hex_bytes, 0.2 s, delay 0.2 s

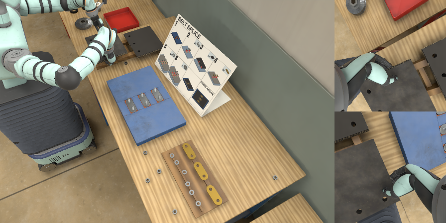R -316 949 966, -56 63 53, 46 77 -44, 13, tips 12 26 104, 18 52 105, 3 51 105. L -345 947 1154, 56 64 -53, 46 -77 -44, 12, tips 13 -29 104, 17 -53 105, 3 -53 105. Base. Camera 1887, 0 83 55, 100 0 0

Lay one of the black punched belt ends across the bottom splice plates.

8168077F17FC7BD7C1FEB8008008008008008008008008007DE7EC7EC81B8457C6FFF800800800800800800800800800800800800
